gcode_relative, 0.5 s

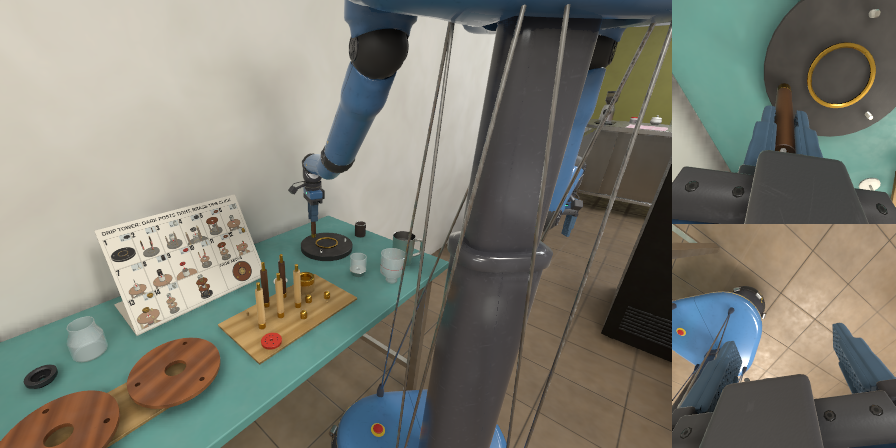R 295 -445 175, 0 0 -100, 0 -100 0, 94. L 614 343 114, 0 0 -100, -95 -31 0, 19. Base. Camera -678 364 662, 91 -8 -41, -8 -100 1

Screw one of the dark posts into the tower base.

T2 G91 G1 X0.3 Y0.3 Z-0.1 A0.0 B0.0 C-59.7 S0.0
